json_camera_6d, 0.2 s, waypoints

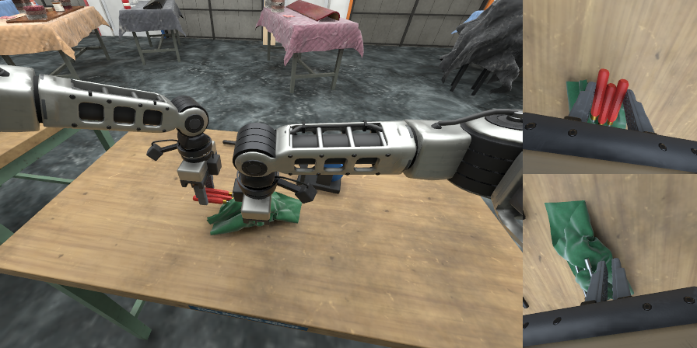R -3 87 485, 2 58 81, -9 81 -58, 8. L -137 46 550, 0 74 68, 13 -67 73, 41. Base. Camera 1325, 0 -73 -68
{"right": {"position": [-0.003, 0.087, 0.485], "rotation": [0.996, 0.063, -0.071, -0.092, 0.812, -0.577], "gripper": 0.008}, "left": {"position": [-0.137, 0.046, 0.550], "rotation": [-0.992, -0.088, 0.091, 0.126, -0.671, 0.731], "gripper": 0.041}, "base": [0.000, 0.000, 0.000]}

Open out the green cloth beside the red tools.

{"right": {"position": [-0.008, 0.092, 0.497], "rotation": [0.995, 0.064, -0.070, -0.093, 0.813, -0.575], "gripper": 0.009}, "left": {"position": [-0.136, 0.046, 0.550], "rotation": [-0.992, -0.087, 0.092, 0.126, -0.671, 0.731], "gripper": 0.034}, "base": [0.000, 0.000, 0.000]}
